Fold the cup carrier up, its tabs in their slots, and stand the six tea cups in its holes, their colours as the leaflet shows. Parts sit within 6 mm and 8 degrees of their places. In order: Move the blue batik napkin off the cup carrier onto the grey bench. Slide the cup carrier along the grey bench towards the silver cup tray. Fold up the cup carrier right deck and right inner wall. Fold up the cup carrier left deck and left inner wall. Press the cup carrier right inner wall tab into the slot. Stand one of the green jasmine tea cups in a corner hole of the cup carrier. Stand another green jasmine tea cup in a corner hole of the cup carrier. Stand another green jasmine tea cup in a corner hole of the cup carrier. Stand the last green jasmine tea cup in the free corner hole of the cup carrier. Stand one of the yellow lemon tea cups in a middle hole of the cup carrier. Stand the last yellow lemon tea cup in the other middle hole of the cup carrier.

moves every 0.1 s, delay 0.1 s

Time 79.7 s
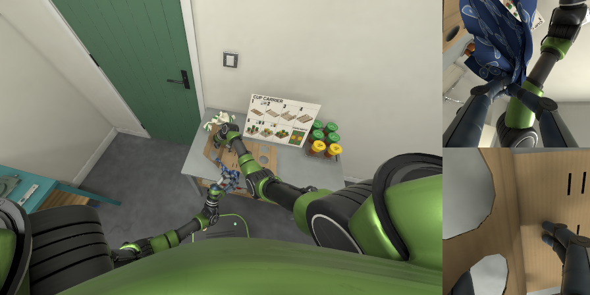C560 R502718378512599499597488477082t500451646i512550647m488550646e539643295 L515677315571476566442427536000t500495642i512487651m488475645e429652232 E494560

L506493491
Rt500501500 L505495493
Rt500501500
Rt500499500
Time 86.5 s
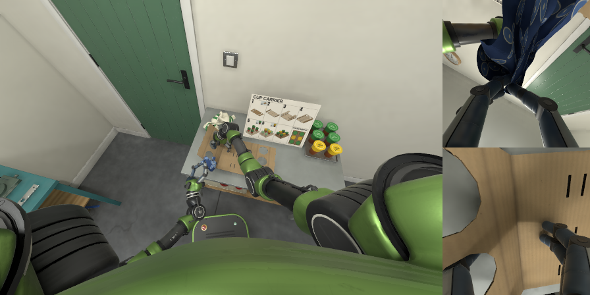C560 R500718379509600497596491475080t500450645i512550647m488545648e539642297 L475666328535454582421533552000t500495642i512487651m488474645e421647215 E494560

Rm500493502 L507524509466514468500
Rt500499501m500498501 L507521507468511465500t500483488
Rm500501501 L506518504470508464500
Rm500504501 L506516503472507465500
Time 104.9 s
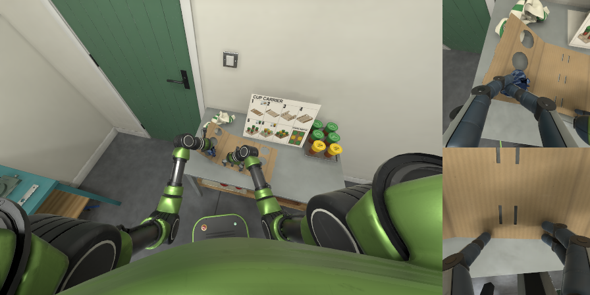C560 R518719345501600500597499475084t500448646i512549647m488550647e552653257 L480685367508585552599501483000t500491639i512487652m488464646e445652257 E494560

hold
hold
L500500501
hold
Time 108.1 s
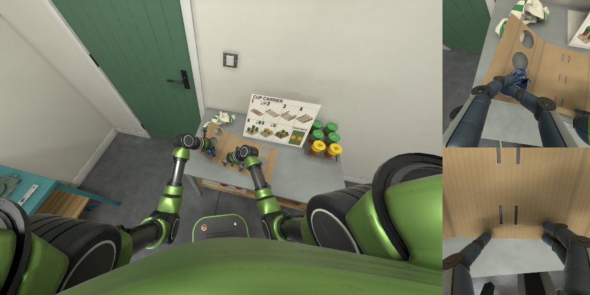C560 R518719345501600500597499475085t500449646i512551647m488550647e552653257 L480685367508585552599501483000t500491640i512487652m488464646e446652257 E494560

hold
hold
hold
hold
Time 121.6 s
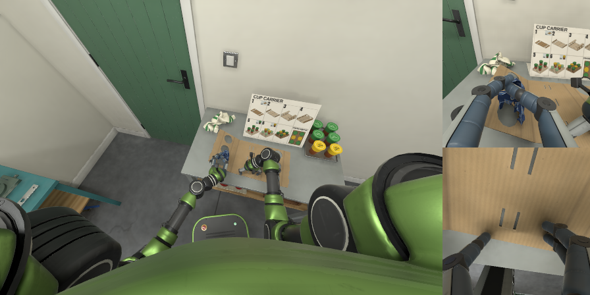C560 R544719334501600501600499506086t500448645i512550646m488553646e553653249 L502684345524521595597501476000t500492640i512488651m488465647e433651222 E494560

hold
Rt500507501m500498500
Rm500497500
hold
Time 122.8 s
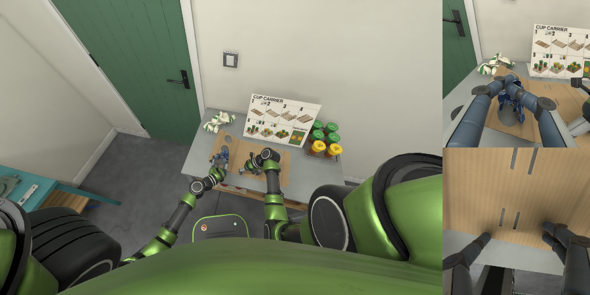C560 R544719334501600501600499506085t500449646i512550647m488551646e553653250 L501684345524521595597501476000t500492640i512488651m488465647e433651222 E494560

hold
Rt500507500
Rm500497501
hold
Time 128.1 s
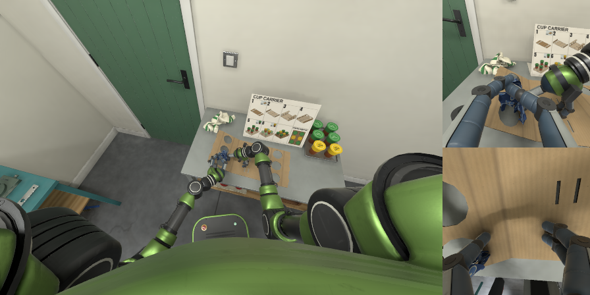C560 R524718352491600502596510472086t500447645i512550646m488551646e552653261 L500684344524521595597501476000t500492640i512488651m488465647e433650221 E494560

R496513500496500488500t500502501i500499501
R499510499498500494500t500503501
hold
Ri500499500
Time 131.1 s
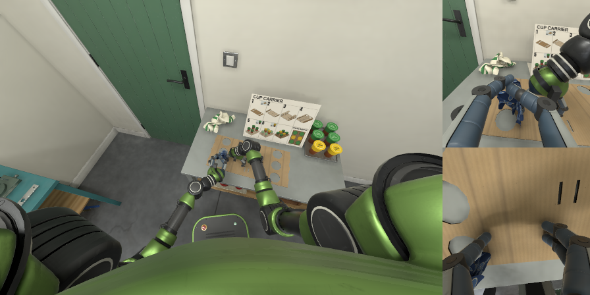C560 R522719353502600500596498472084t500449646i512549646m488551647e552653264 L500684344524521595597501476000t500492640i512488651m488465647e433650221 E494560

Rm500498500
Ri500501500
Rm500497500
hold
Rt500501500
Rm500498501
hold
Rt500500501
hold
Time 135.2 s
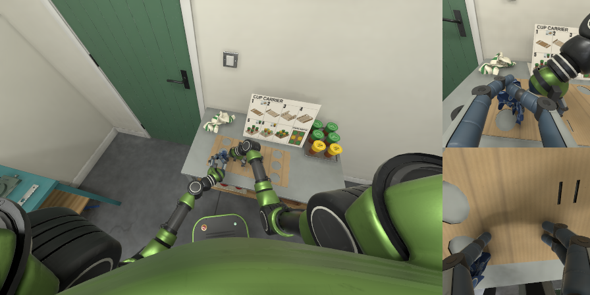C560 R522719353502600500596498472084t500449646i512550646m488550647e552653264 L500684344524521595597501476000t500492640i512488651m488465647e433650221 E494560

L499491503523502520500
R501510497 L499494503522502528500t500496498i500523489m500501499
L499497503519502534500t500494497i500525488m500503500
L499499503517501537500t500492495i500527486m500505499
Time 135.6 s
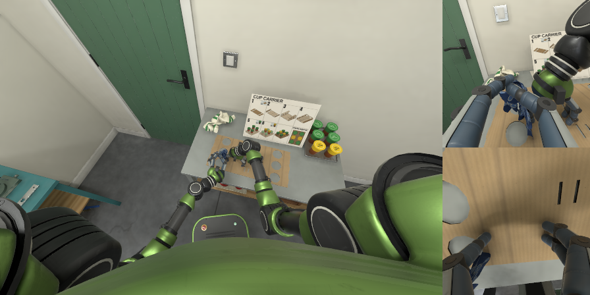C560 R522719353503600500596497472084t500449645i512550646m488550646e552653264 L499681345524504597594525476000t500492640i512488651m488465646e433651221 E494560

Rm500502500 L498500503515499537500t500490493i500530485m500507499
R502510497 L497499502515498536500t500486490i500533482m500509498
Ri500499500 L497498502515498535500m500508499
L496499502515497534500t500486490i500533482m500505499
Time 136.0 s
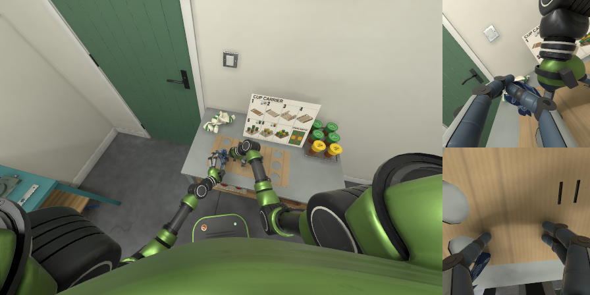C560 R522719353503600500596497472084t500449645i512550646m488550646e551653264 L499681346524496597573566485000t500492639i512489651m488472645e432651222 E494560

L497499502514497534500
R501511497 L497498502514496534500
Ri500499501 L497497502514495534500
Rt500498501 L497496501515494535500
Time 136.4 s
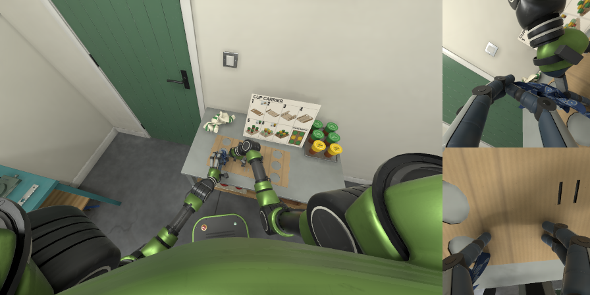C560 R522719353503600500596497472084t500449645i512550646m488550646e551653264 L498681346525489596536593502000t500491639i512489651m488476644e430651224 E494560

Rt500498501i500499501 L497495501515494537500
L497494501514493538500
L497493502512493539500
Rm500501501 L498492502511492539500
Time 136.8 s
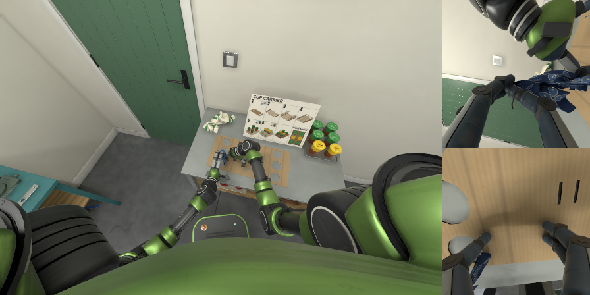C560 R522719353503600500596497472084t500449645i512550647m488551646e551653264 L497680346525483595492598519000t500491639i512489651m488476644e430651227 E494560

L498492501511492539500
L499492501511492539500
R502512497m500500501 L499491501511492539500t500487491
Ri500499500m500499500 L499492500510492539500
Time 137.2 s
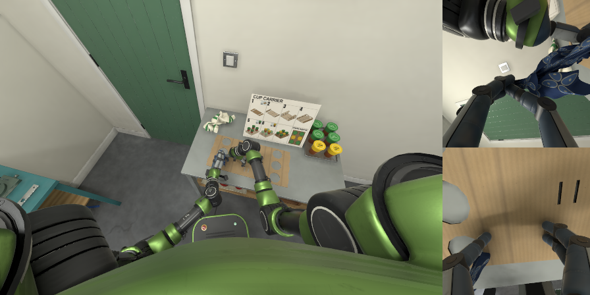C560 R522719353503600500596497472084t500449645i512550647m488551647e551653264 L496677347525483595447580528000t500491639i512489651m488476644e432652231 E494560

L500491500510492539500
L501490500510492539500
Rt500498501 L501490501511493539500
L501490501511493539500
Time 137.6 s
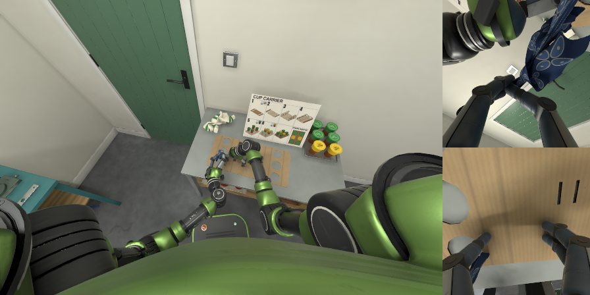C560 R522719353503600500596497472084t500449645i512550647m488551647e551653264 L496675346524483596418548529000t500491639i512489651m488476644e434653234 E494560

Rm500499500 L500490500510493534500
L500488500507495522500
L500486501
L501486501
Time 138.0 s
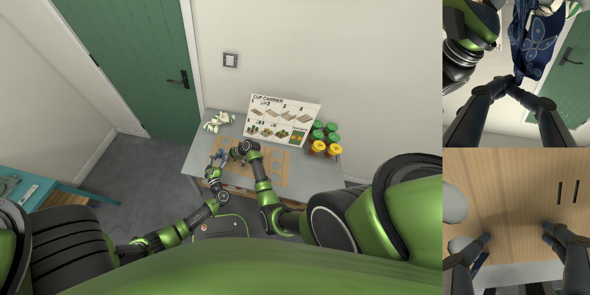C560 R522719353502600500596498472084t500449646i512549647m488551646e551653264 L496672346524483595404507526000t500491639i512488651m488476644e437653237 E494560

L501486501
Rm500499500 L501486501
L500485501
R501512497i500501500 L500485501
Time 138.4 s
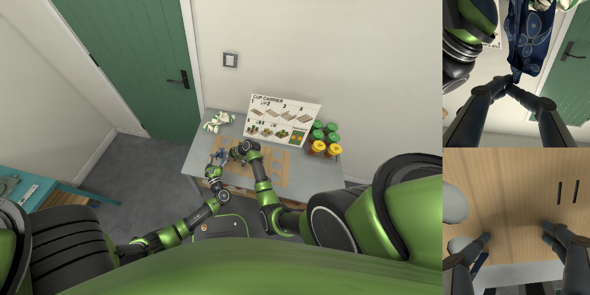C560 R522719353502600500596498472084t500448646i512549646m488550646e551653264 L497668346524482595403506525000t500491639i512487651m488476644e436653236 E494560

L500485501
Rm500499501 L501485501
Rt500500501 L501486501
L500489501
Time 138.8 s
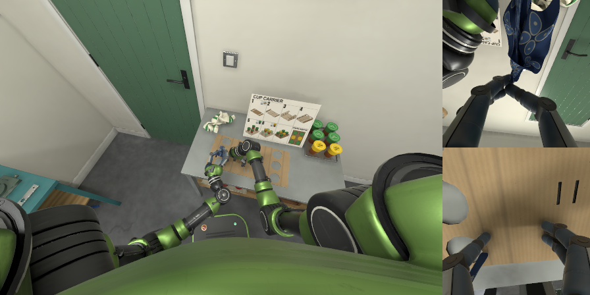C560 R522719353502600500596498471085t500448646i512549646m488550646e551653264 L497664346524482595403506525000t500491639i512487652m488476644e436653236 E494560

Ri500502501
Rt500501500 L500495500
hold
L500497500
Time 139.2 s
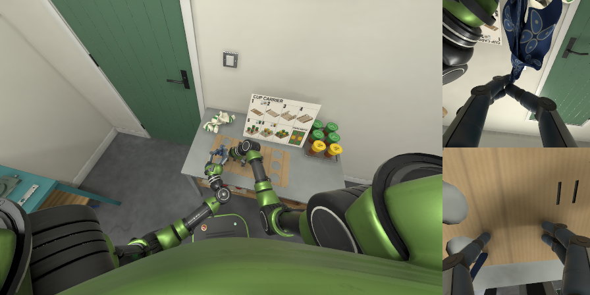C560 R522719353503600500596498471085t500448646i512550647m488550647e551653264 L497662346524482595403506525000t500491639i512487652m488476644e436653236 E494560

hold
hold
Rt500501501
Rt500502501i500502500
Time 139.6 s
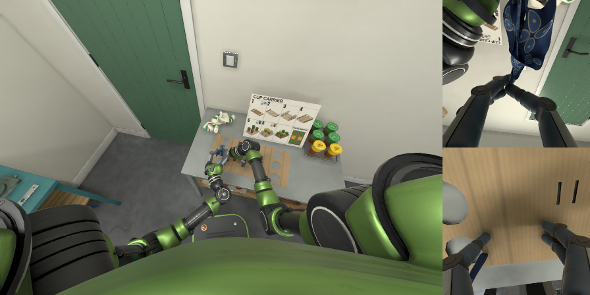C560 R522719353503600500596497471085t500448645i512550647m488550647e551653264 L497662346524482595403506525000t500491639i512487652m488476644e436653236 E494560

hold
hold
hold
Rm500499500
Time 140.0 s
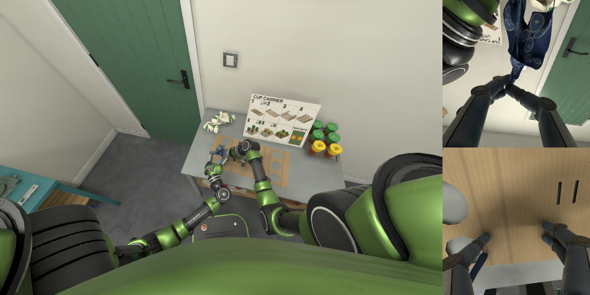C560 R522719353503600500596497471085t500448645i512550647m488550647e551653264 L497662346524482595403506525000t500491639i512486652m488476644e436653236 E494560

hold
hold
Rt500503501
hold
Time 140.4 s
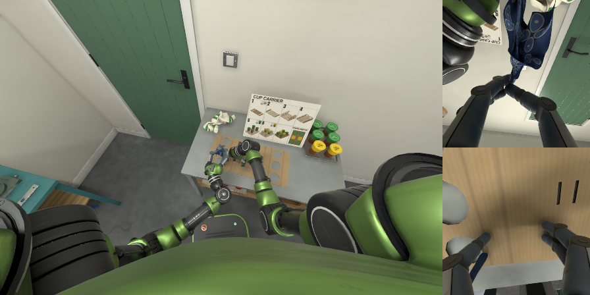C560 R522719353503600500596497471085t500448645i512550647m488550646e551653264 L497662346524482595403506525000t500491639i512486652m488476644e436653236 E494560

hold
hold
Ri500501500
hold
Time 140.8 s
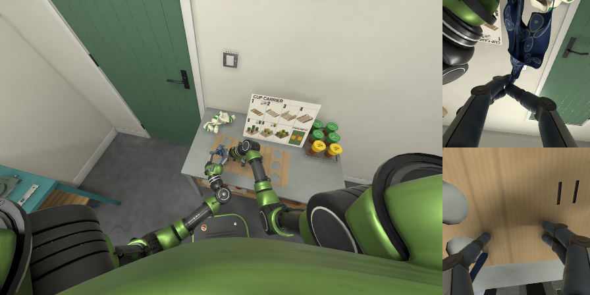C560 R522719353503600500596497471085t500448645i512550647m488550646e551653264 L497662346524482595403506525000t500491639i512486652m488476644e436653236 E494560

Rm500498501
Rt500504502
hold
hold
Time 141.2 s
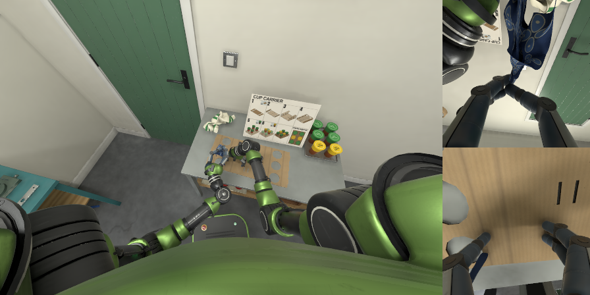C560 R522719353503600500596497471085t500448646i512550647m488550647e552653264 L497662346524482595403506525000t500491639i512486652m488476644e436653236 E494560

Rt500504501
hold
Ri500499500
hold
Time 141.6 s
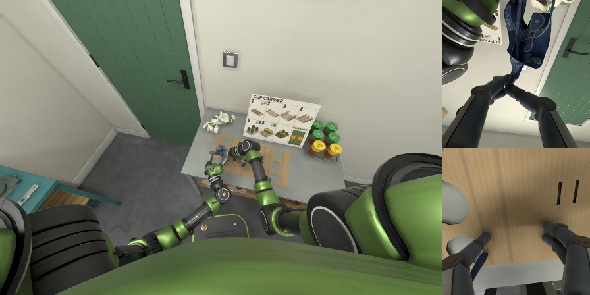C560 R522719353502600500596498471085t500448646i512551647m488550647e551653264 L497662346524482595403506525000t500491639i512486652m488476644e436653236 E494560

hold
hold
hold
hold
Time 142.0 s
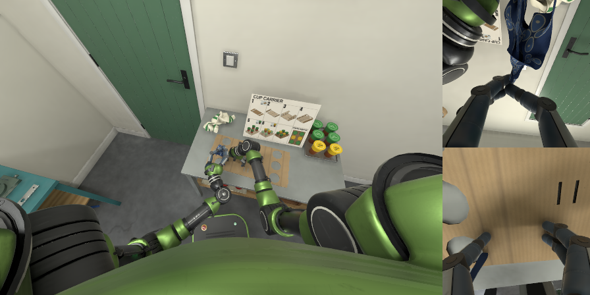C560 R522719353502600500596498471085t500448646i512550647m488550647e552653264 L497662346524482595403506525000t500491639i512486652m488476644e436653236 E494560

Rt500505500
hold
hold
Rm500497501
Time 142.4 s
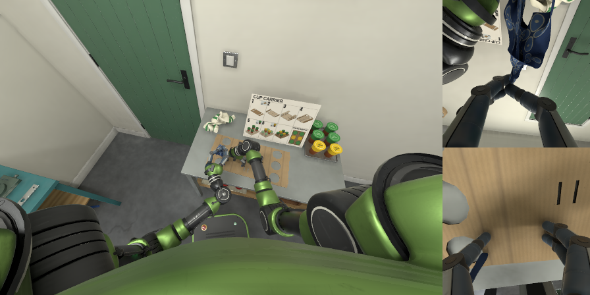C560 R522719353503600500596497471085t500448645i512550646m488550647e552653264 L497662346524482595403506525000t500491639i512486652m488476644e436653236 E494560

hold
L500496500
L500492500
L501488500
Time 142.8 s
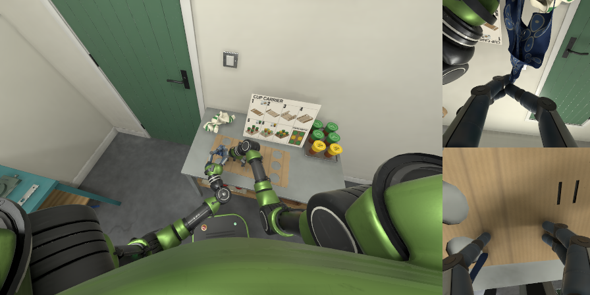C560 R522719353503600500596497471085t500448645i512550646m488550647e551653264 L497662346524482595403506525000t500491638i512486652m488476644e436653236 E494560

R502513496 L501486500
L501484500
Rt500505502 L500484500
R503514496t500505502m500496501 L500484500
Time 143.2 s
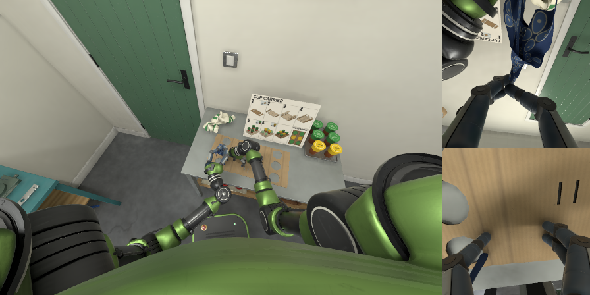C560 R522719353503600500596497471085t500449645i512550646m488551647e551653264 L497659346524482595403506525000t500491638i512486652m488476644e435653235 E494560

L500484500
L500483500
L500483500
Rm500495500 L500484501
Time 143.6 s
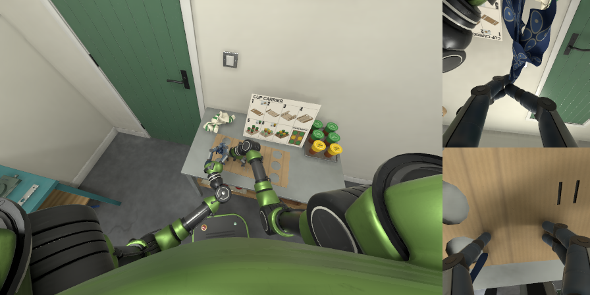C560 R522719353502600500596498471085t500449645i512550647m488551647e552653264 L497655346524482595403506525000t500490638i512486652m488476644e435653235 E494560

L500488501
hold
hold
R502515495t500506501m500496501
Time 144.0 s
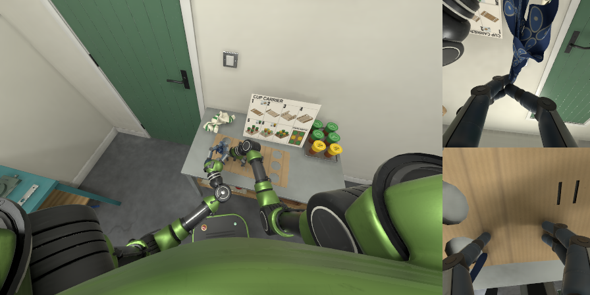C560 R522719353501600500596499471085t500448646i512550646m488550646e552653264 L497652346524482595403506525000t500490638i512486652m488476644e434653235 E494560

hold
Rt500507501
L500496500
R503515495
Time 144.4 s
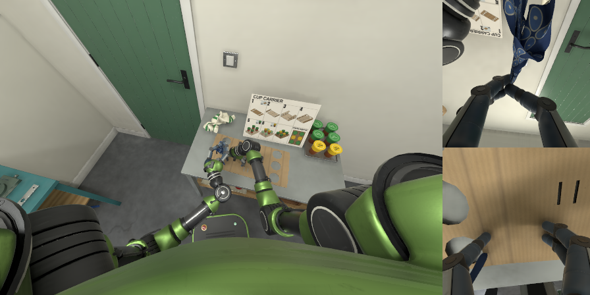C560 R522719353502600500596499471085t500449645i512550646m488550646e552653264 L497652346524482595403506525000t500490638i512486652m488476644e434653235 E494560

Rm500495501
hold
hold
hold
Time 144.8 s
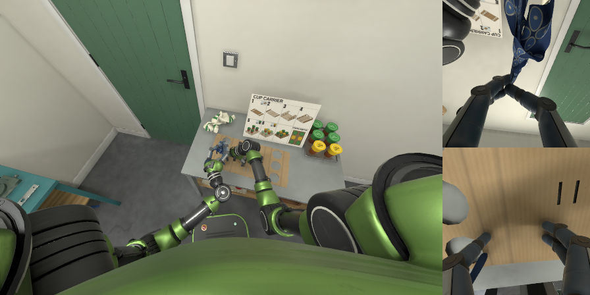C560 R522719353502600500596498471085t500449645i512550646m488550646e552653264 L497652346524482595403506525000t500490638i512486652m488476644e434653235 E494560

hold
Ri500500501
hold
hold
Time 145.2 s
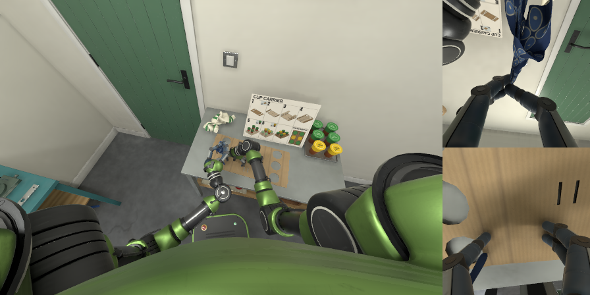C560 R522719353502600500596498471085t500449645i512550646m488550646e552653264 L497652346524482595403506525000t500490638i512486652m488476644e434653235 E494560

hold
hold
Rm500494501
hold
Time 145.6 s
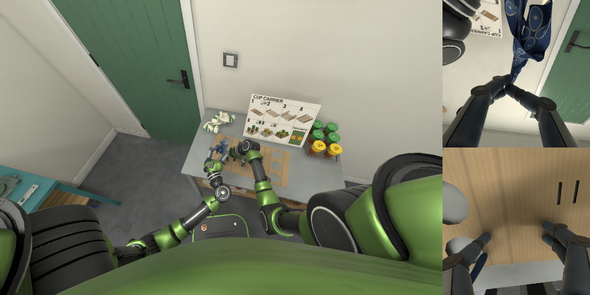C560 R522719354502600500596498471085t500449645i512550647m488550647e552653264 L497652346524482595403506525000t500490638i512486652m488476644e435653235 E494560

hold
hold
Rt500507502
hold
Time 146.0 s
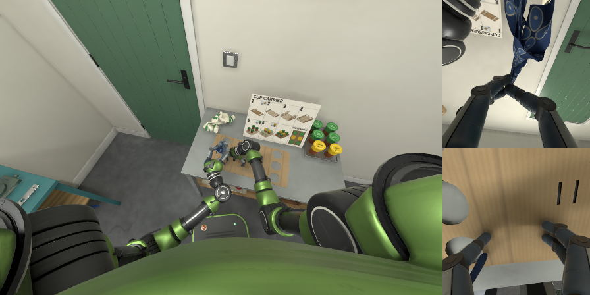C560 R522719354502600500596498471085t500448645i512550647m488550647e552653264 L497652346524482595403506525000t500490638i512486652m488476644e434653235 E494560

hold
Rt500508501
hold
hold
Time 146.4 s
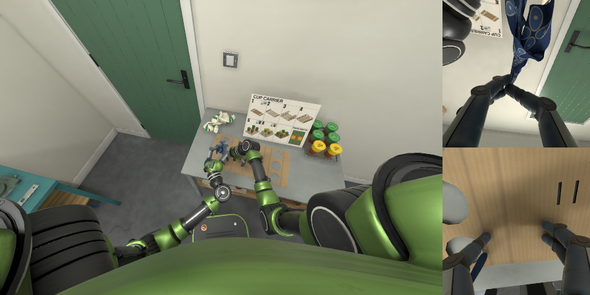C560 R522719354502600500596498471085t500448646i512550647m488550647e552653264 L497652346524482595403506525000t500490638i512486652m488476644e434653235 E494560

hold
Ri500500499 Li500536481
hold
hold
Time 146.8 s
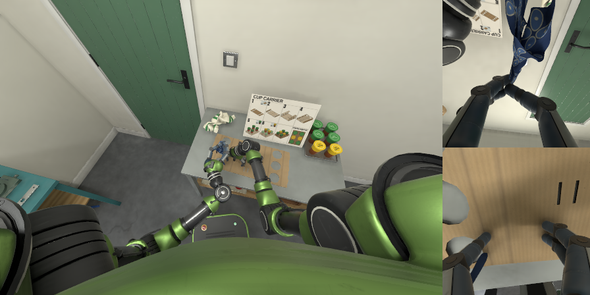C560 R522719354502600500596498471085t500449646i512550647m488550647e552653264 L497652346524482595403506525000t500490638i512486652m488476644e434653235 E494560

hold
hold
hold
Rt500508500
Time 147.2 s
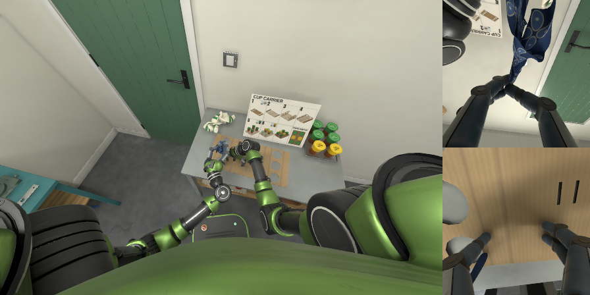C560 R522719354502600500596498471085t500449646i512550646m488550646e552653264 L497652346524482595403506525000t500490638i512486652m488476644e434653235 E494560

hold
hold
Rt500509501i500500501
hold
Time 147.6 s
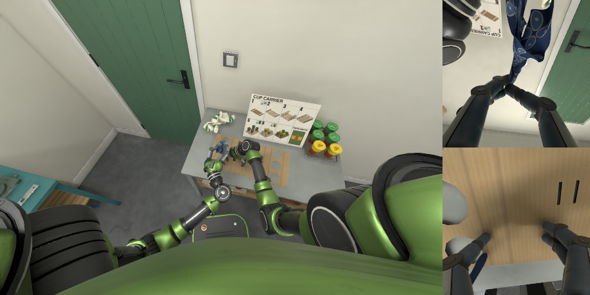C560 R522719353503600500596498471085t500448645i512550646m488550646e552653264 L497651346524482595403506525000t500490638i512486652m488476644e435653235 E494560

hold
Rm500493501
hold
Rt500509502
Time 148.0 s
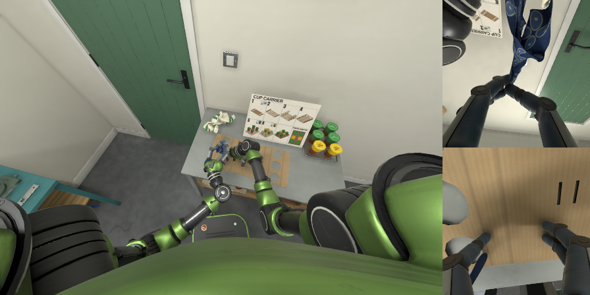C560 R522719354503600500596497471085t500449645i512550647m488550646e552653264 L497651346524482595403506525000t500490638i512486652m488476644e435653235 E494560

hold
hold
hold
hold
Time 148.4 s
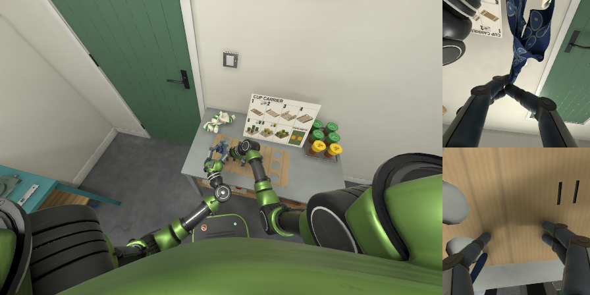C560 R522719354502600500596498471085t500449646i512550647m488550646e552653264 L497652346524482595403506525000t500490638i512486652m488476644e434653235 E494560

hold
hold
hold
Rt500510501
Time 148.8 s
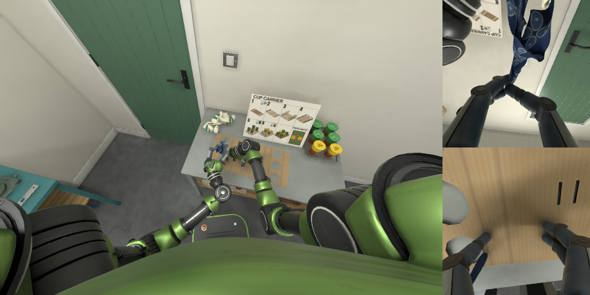C560 R522719354502600500596498471085t500449646i512550647m488550646e552653264 L497652346524482595403506525000t500490638i512486652m488476644e435653235 E494560

hold
hold
hold
Ri500499500
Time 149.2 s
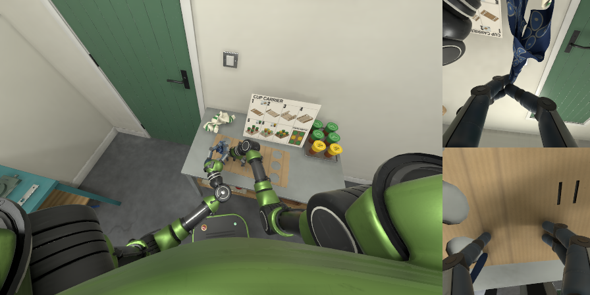C560 R522719354502600500596498471085t500449646i512550647m488550646e552653264 L497652346524482595403506525000t500490638i512486652m488476644e435653235 E494560

Rm500492501
hold
hold
hold
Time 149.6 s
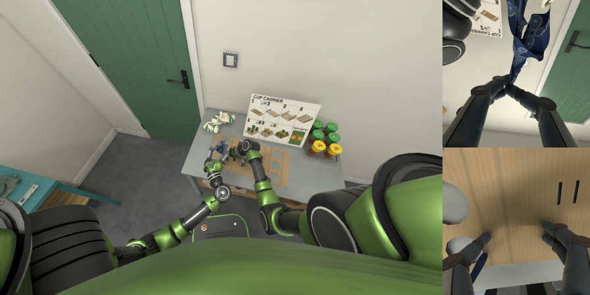C560 R522719354502600500596498471085t500449646i512550646m488550646e552653264 L497652346524482595403506525000t500490638i512486652m488476644e435653235 E494560

hold
hold
hold
hold
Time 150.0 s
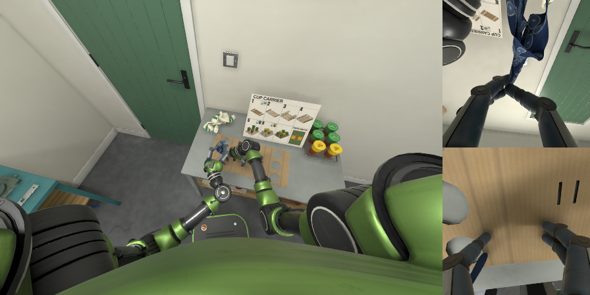C560 R522719354502600500596498471085t500449646i512550646m488550646e552653264 L497652346524482595403506525000t500490638i512486652m488476644e435653235 E494560

L500492500
L501488500
L500485500
L500483501
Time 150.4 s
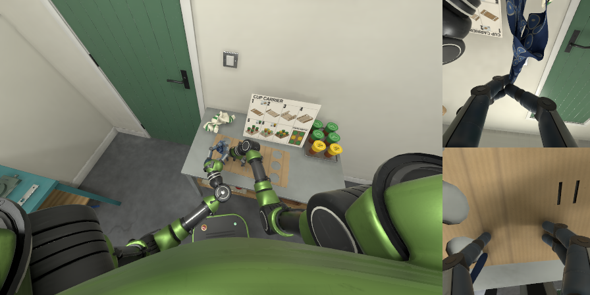C560 R522719353502600500596498471085t500449645i512550646m488550646e552653264 L497651346524482595403506525000t500490638i512486652m488476644e434653234 E494560

Rt500510501m500491501 L500482501
L500481500
L500481500
L501481500
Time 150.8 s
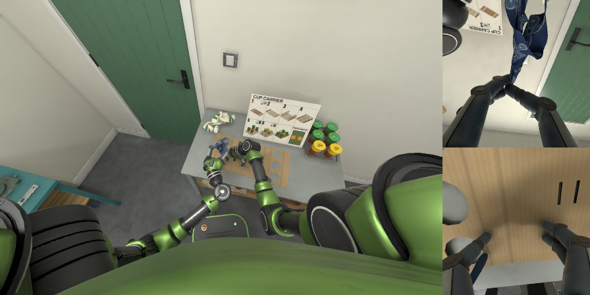C560 R522719353501600501596499471084t500449645i512550647m488550647e552653263 L497646346524483595403506525000t500490638i512486652m488476644e434653234 E494560

L501480500
Rm500492501 L501480500
L500484500
Ri500501500m500493502 Lt500489493
